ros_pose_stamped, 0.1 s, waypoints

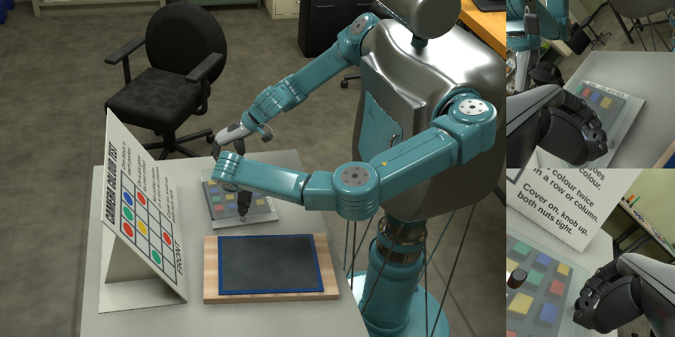R 495 -157 54, 1 0 -100, 92 -39 1, 17, tips 16 30 125, 24 63 125, 6 62 125. L 510 31 55, -1 -1 -100, 42 91 -1, 17, tips 16 -30 125, 24 -62 125, 6 -62 126. Base. Camera 837 1112 1024, -25 -76 -60, -95 30 2
right_pose: {position: {x: 0.4951, y: -0.1571, z: 0.0537}, orientation: {x: 0.834, y: 0.552, z: 0.005, w: 0.005}}
right_gripper: {position: 0.0172}
right_thumb: {thumb_x: 0.0157, thumb_y: 0.0300, thumb_z: 0.1250}
right_index: {index_x: 0.0237, index_y: 0.0629, index_z: 0.1255}
right_middle: {middle_x: 0.0060, middle_y: 0.0616, middle_z: 0.1255}
left_pose: {position: {x: 0.5101, y: 0.0311, z: 0.0552}, orientation: {x: -0.213, y: -0.977, z: 0.004, w: 0.002}}
left_gripper: {position: 0.0166}
left_thumb: {thumb_x: 0.0156, thumb_y: -0.0305, thumb_z: 0.1245}
left_index: {index_x: 0.0244, index_y: -0.0622, index_z: 0.1252}
left_middle: {middle_x: 0.0056, middle_y: -0.0619, middle_z: 0.1259}
base: {forward: 0.0000, left: 0.0000, turn_left: 0.000}

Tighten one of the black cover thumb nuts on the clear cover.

right_pose: {position: {x: 0.4955, y: -0.1562, z: 0.0547}, orientation: {x: 0.907, y: 0.421, z: 0.003, w: 0.004}}
right_gripper: {position: 0.0034}
right_thumb: {thumb_x: 0.0173, thumb_y: 0.0461, thumb_z: 0.1205}
right_index: {index_x: 0.0227, index_y: 0.0549, index_z: 0.1234}
right_middle: {middle_x: 0.0066, middle_y: 0.0556, middle_z: 0.1227}
left_pose: {position: {x: 0.5104, y: 0.0308, z: 0.0554}, orientation: {x: -0.364, y: -0.931, z: 0.003, w: -0.002}}
left_gripper: {position: 0.0015}
left_thumb: {thumb_x: 0.0146, thumb_y: -0.0405, thumb_z: 0.1215}
left_index: {index_x: 0.0234, index_y: -0.0581, index_z: 0.1241}
left_middle: {middle_x: 0.0066, middle_y: -0.0559, middle_z: 0.1229}
base: {forward: 0.0001, left: -0.0006, turn_left: 0.000}
